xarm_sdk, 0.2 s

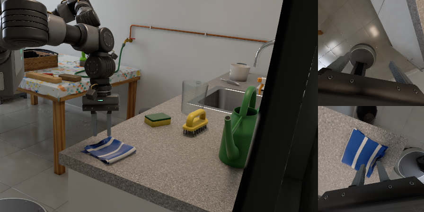R 436 -493 54, 4 -15 -99, -98 20 -7, 32. L 452 -71 99, 0 0 -100, 0 -100 0, 110. Camera 324 -1377 437, 30 90 -30, 95 -29 9
right.set_servo_cartesian([436.1, -493.3, 54.0, -175.7, -8.1, -102.4])
right.set_gripper_position(251)
left.set_servo_cartesian([451.6, -70.5, 98.7, -180.0, 0.0, 0.0])
left.set_gripper_position(850)

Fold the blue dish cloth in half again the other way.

right.set_servo_cartesian([434.3, -492.0, 52.7, -172.3, -7.8, -111.8])
left.set_servo_cartesian([451.5, -70.5, 98.7, -180.0, 0.0, 0.0])
